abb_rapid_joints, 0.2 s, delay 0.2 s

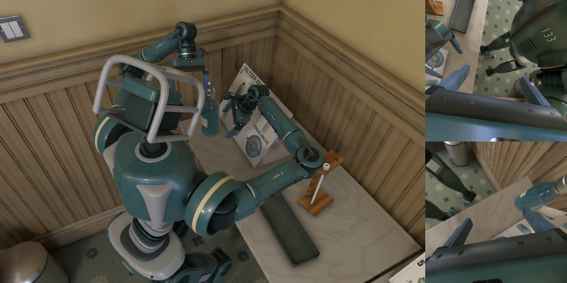R joints 90 22 -79 92 -69 76 -70, 425 51 1017, -18 51 -84, 67 69 27, 110. L joints 99 43 -56 102 -40 109 -31, 314 136 1188, -38 -40 -83, -88 44 19, 110. Torso joints 354. Base. Camera -302 -517 1863, 52 46 -72, 66 -75 -1
T_ROB_R: MoveAbsJ [90.1,21.5,-78.5,91.9,-68.8,76.2,-70.3], vmax, fine, tool0;
T_ROB_R: g_MoveTo 110.0;
T_ROB_L: MoveAbsJ [98.8,42.9,-55.9,102.0,-39.9,109.3,-30.9], vmax, fine, tool0;
T_ROB_L: g_MoveTo 110.0;
Set_torso [353.5];
Set_base [0.0,0.0,0.0];

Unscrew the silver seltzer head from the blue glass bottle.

T_ROB_R: MoveAbsJ [82.0,23.3,-78.8,91.0,-70.9,63.1,-63.1], vmax, fine, tool0;
T_ROB_L: MoveAbsJ [105.2,43.6,-69.0,97.8,-49.3,107.7,-34.5], vmax, fine, tool0;
Set_torso [355.7];
